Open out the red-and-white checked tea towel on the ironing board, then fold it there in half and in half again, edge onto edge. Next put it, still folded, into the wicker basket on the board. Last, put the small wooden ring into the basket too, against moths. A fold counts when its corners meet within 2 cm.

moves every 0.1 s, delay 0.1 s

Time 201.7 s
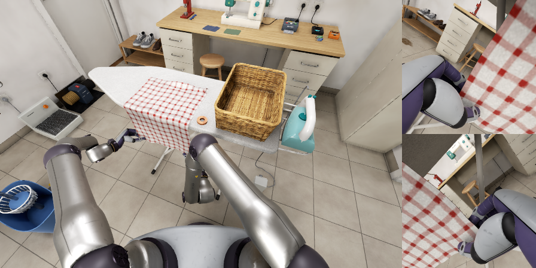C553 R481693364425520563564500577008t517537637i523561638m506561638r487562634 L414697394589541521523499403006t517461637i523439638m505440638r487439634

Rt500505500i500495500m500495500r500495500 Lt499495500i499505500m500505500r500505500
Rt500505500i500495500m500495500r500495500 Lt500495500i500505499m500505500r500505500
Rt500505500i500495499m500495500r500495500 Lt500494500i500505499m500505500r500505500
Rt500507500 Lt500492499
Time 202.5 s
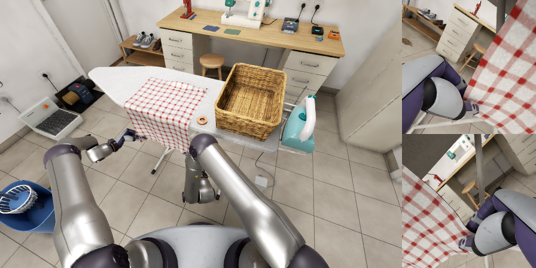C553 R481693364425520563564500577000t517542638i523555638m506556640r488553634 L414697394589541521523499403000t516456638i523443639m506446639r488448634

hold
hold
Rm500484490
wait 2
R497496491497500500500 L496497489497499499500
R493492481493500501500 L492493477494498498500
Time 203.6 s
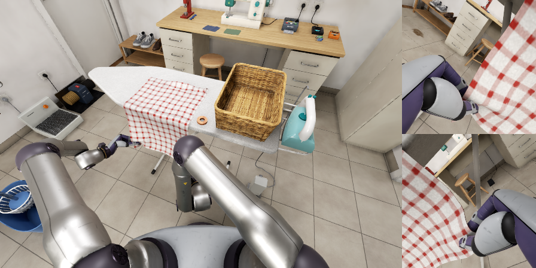C553 R475687350425527561565513575000t517543637i523555638m505555640r488553634 L407691377589541521529485406000t516456638i523444638m505447639r488448634

R489485474492502502500 L486480464489496496500t506457476
R494491486 L488477469489497496500
L493484482493498498500
L498494494497500499500
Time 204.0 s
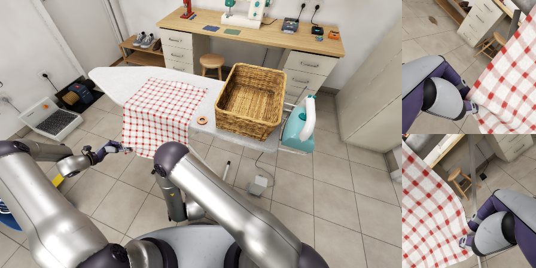C553 R473683343426530560566520572000t517543637i523555638m505555640r488553634 L403683365589540521534471410000t516456638i523444638m506447639r488448634

hold
hold
hold
hold
hold
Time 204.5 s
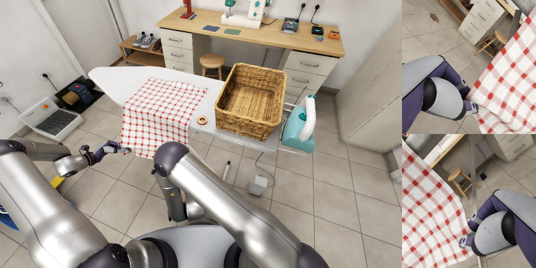C553 R473683343426530560566520572000t517543637i523555638m505555640r488553634 L403683365590539520533470410000t516455638i523444638m506447639r488448634

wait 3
R499496498496499499500 L499498499499499500500
R499492495491499499500 L498496497498499500500
R498488492488498500500 L498493495498499499500
R497486491486497500500t505542477 L498492494497498499500
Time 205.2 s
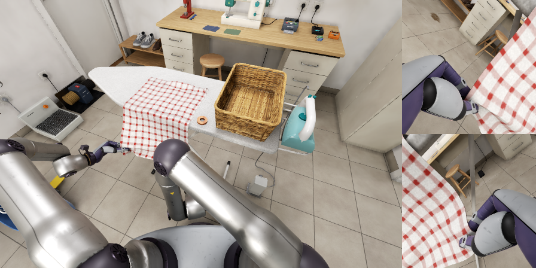C553 R472682342425535557566525571000t517544637i523555638m505555639r488553634 L402682364590539520533468411000t516455638i523444638m505447639r488448634

R496485490485497500500 L498491493497498499500
R496484489485498501500 L497490493496498499500
R496482487486499500500 L496487490494498498500
R495478485486500498500 L495482487492497497500
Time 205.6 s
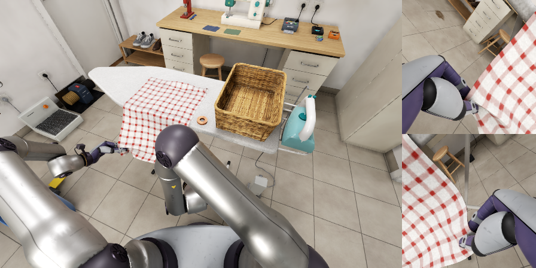C553 R470675337423545545563541566000t517544637i523556638m505555639r488553634 L401677361590539521536463414000t516455638i523444638m505447639r488448634

R494476483488503497500 L493478484490496496500
R493475482489504498500 L492475481488495495500
R492476483488505500500 L492474480487495495500
R493477484487506503500 L493475482488495496500
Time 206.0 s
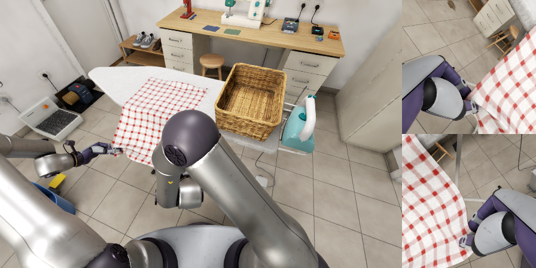C553 R468665329426555540567550555000t517544637i523556638m506555639r488553634 L398667353591536521538448424000t517455638i523444638m505447639r488448634

R493474485489506504500 L494473483488496496500
R494471487491505503500 L495470485488496495500
R495468489493505502500 L495467488488496494500
R495466491495506501500 L496465490487496493500
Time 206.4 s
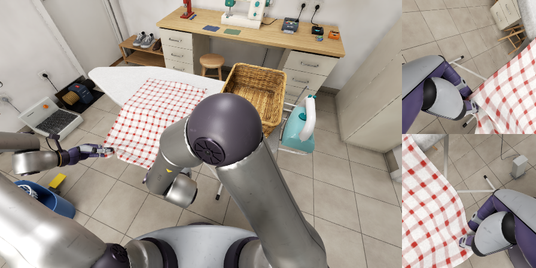C553 R465654322427557538569561540000t517544637i523556638m506555639r488553634 L395655346592534522540433437000t517455638i523444639m505447638r488448634

R496467491494506501500 L497465491486496494500
R497467492492506502500 L497465491487496495500
R497472494492504503500 L497470493489496497500
R498479496493503503500 L497477494491497498500
